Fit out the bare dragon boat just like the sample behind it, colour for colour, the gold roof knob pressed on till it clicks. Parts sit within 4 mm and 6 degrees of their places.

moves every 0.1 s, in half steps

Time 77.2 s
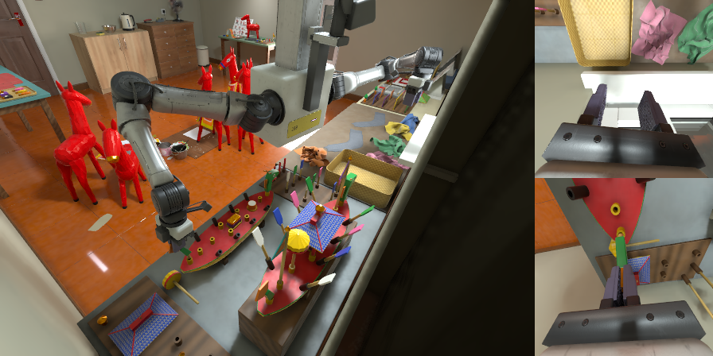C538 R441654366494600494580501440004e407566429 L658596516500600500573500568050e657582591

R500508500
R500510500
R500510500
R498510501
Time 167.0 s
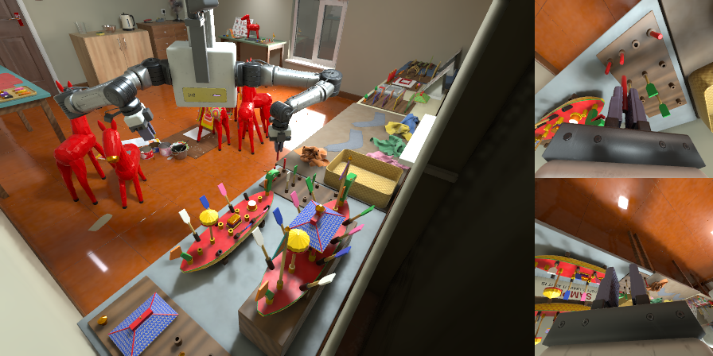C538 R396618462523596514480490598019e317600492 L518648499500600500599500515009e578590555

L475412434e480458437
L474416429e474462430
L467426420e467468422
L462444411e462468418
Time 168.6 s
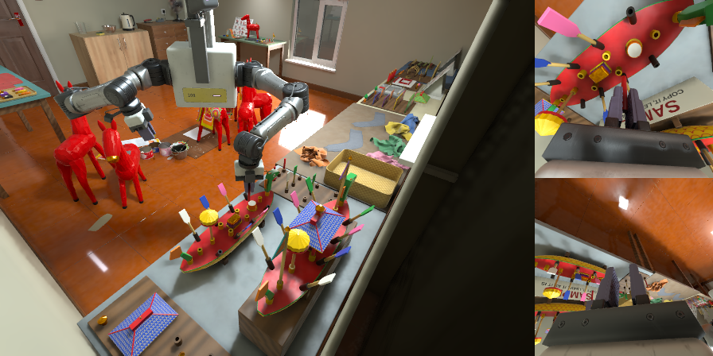C538 R396618462523596514480490598019e317601492 L489648423500600501599500515009e532587494

L488560462
L494552481
L500540494
L502526499
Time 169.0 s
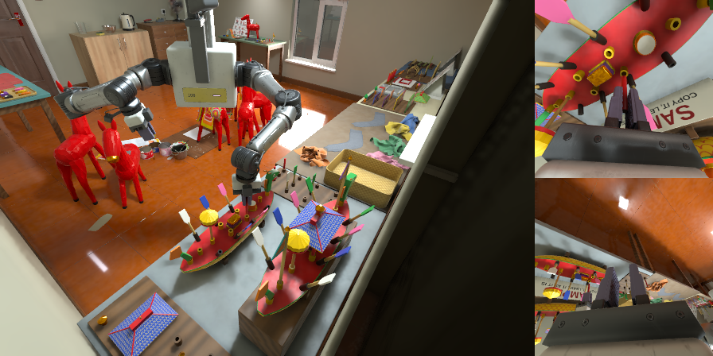C538 R396618462523596514480490598019e317600492 L488658420500600500599500515009e525594490

L502516499
L500510500
hold
hold
hold
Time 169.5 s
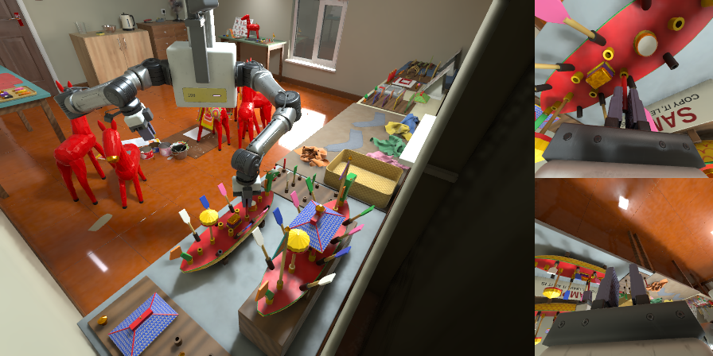C538 R396618462523596514480490598019e317600492 L488659420500600500599500515009e525595490

L500502500
L500504500
L500506500501500502500
L500508500
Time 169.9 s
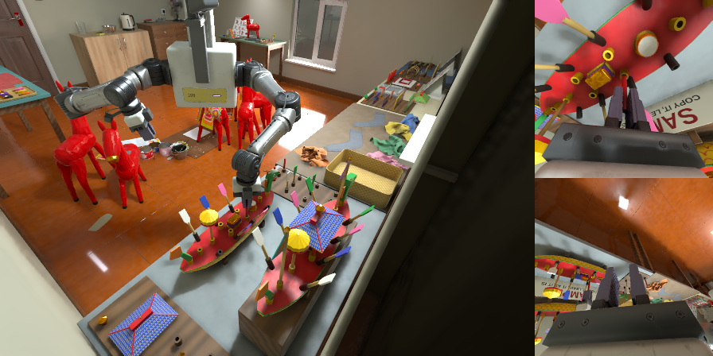C538 R396618462523596514480490598019e317600492 L488660420499600500599501515009e524595490

L500510500
L500510500
L500510500
L500512500
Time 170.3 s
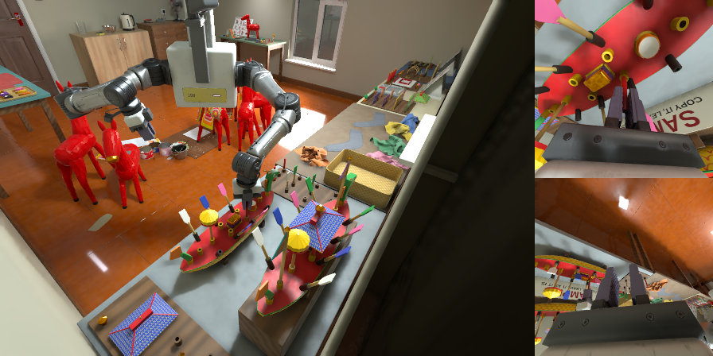C538 R396618462523596514480490598019e317600492 L488662420499600500599501515009e524597490

L500512500
L500512500
L500510500
L500510500
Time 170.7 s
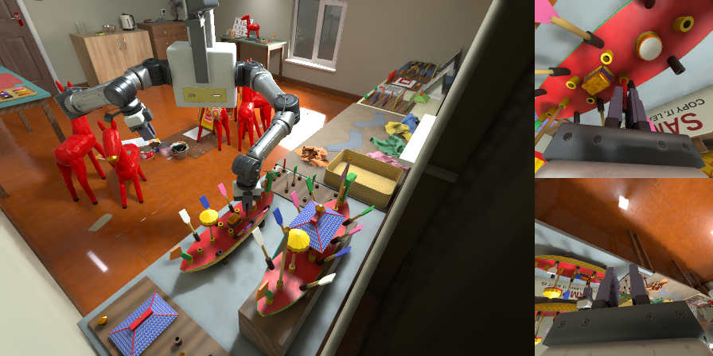C538 R396618462523596514480490598019e317600492 L488665420499600500599501515009e524598490

L501510502
L501510502
L500510500
L500506500
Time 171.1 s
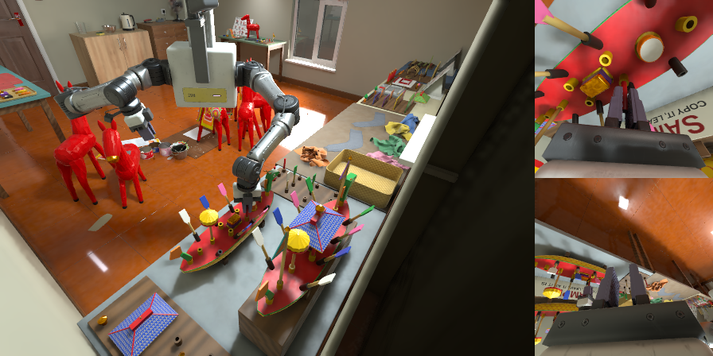C538 R396618462523596514480490598019e317600492 L488667420499600500599501515009e524599490

hold
hold
L500504500500500500518
hold
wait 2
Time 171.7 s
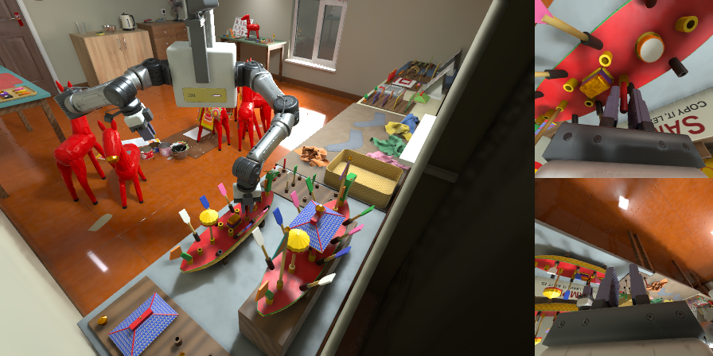C538 R396618462523596514480490598019e317600492 L488667420499600500599500515021e523600490

hold
hold
L500494500
L500484500
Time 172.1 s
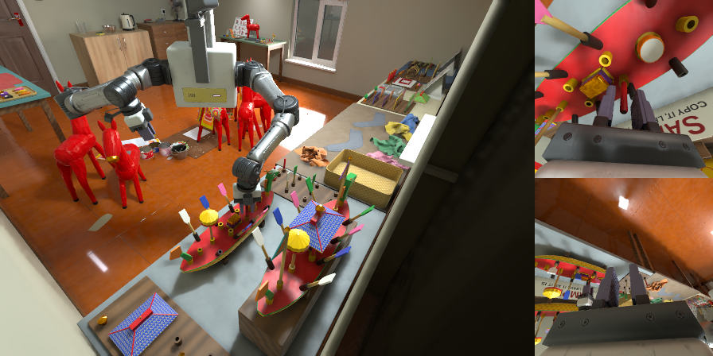C538 R396618462523596514480490598019e317600492 L488667420499600500599500515027e523599490

L500472500
L500460500
L500452508e517464507
L499452530
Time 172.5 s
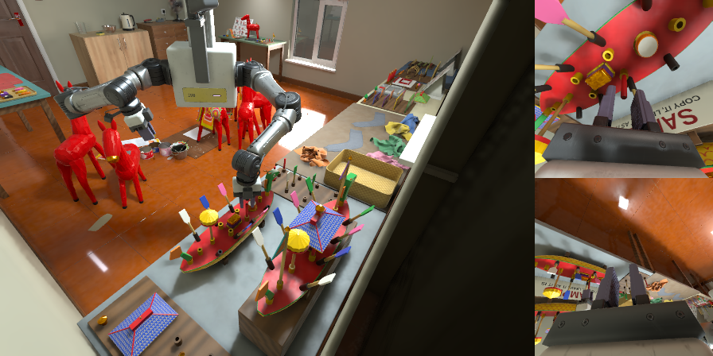C538 R396618462523596514480490598019e317600492 L488660420499600500599501515027e525595491

L501462556
L501488585
L501506604
L499514611e567492542
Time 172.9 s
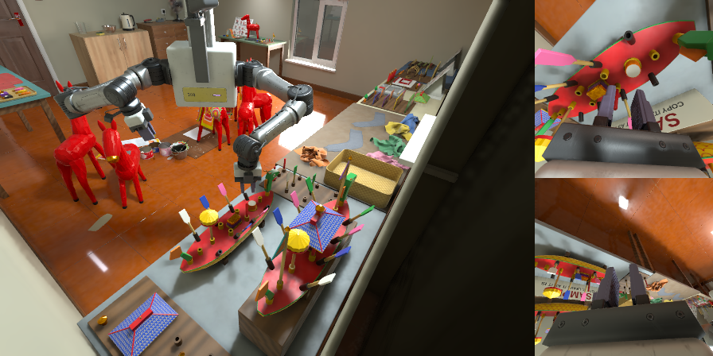C538 R396618462523596514480490598019e317600492 L488655434500600500599500515027e539590498

L499512611e561492542
Re498500501 L501512611e555494544
L509514610
L521516607
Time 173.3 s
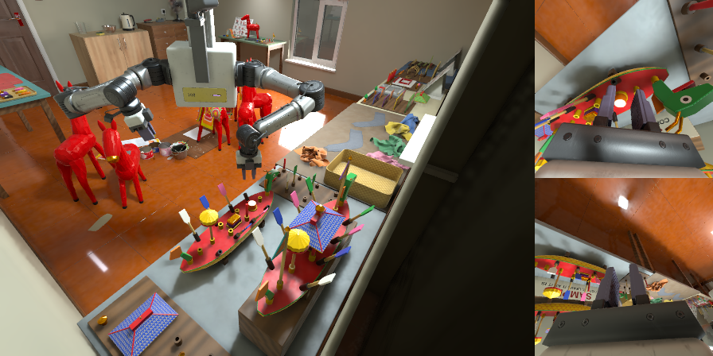C538 R396618462523596514480490598019e316600492 L488657460500600500599500515027e551589508

L532518603
L545520599
L557520595e559506576
L565518589e560502586
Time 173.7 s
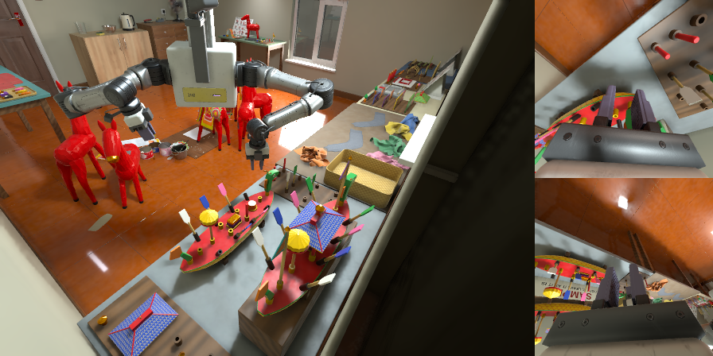C538 R396618462523596514480490598019e316600492 L497661481500600500599501515027e563591522

L568518584e559506595
L570518583e552510601
L570518583e548508609
L572518582
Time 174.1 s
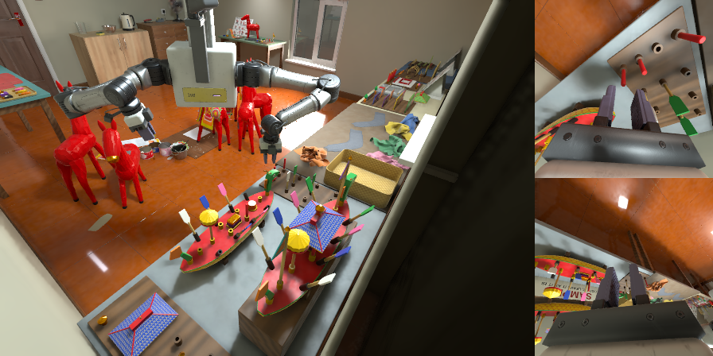C538 R396618462523596514480490598019e316600492 L511665499499600500599501515027e575592544

L572518582499500498500
L570520583
L564524577
L552536561
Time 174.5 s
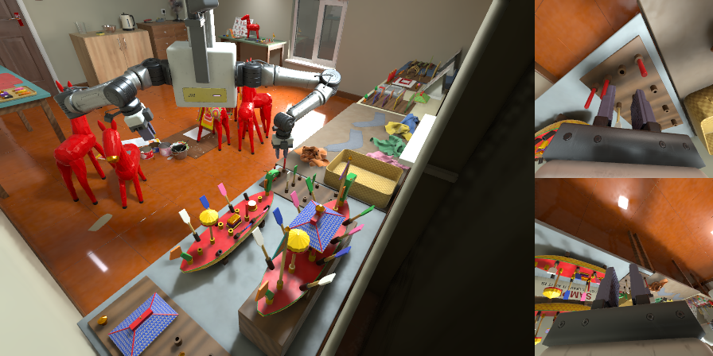C538 R396618463523596514480490598019e316600492 L526669516500600499599500515027e580594570

L536548543
L518556517
L505552503
L499536498
